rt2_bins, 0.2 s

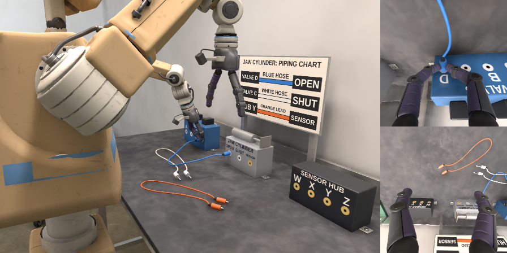R 404 -67 290, 0 0 -100, 0 100 0, 126, tips 0 -74 146, 0 74 147. L 589 372 59, 38 1 -92, -1 100 0, 6, tips 0 11 145, 0 -12 146. Base. Camera -28 -675 426, 46 85 -25, 88 -48 1

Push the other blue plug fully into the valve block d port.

0 128 128 128 128 128 128 0 128 128 128 128 128 128 128 128 128 128 128 128 255 128 142 136 128 107 142 128 128 128
